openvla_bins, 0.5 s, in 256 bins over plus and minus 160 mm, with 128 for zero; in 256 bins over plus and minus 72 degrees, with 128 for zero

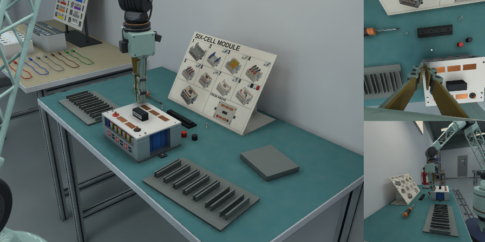R -147 -90 1361, 0 89 46, 42 42 -80, 7. Camera 668, 0 -89 -46

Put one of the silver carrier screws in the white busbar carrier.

127 128 129 128 170 150 32
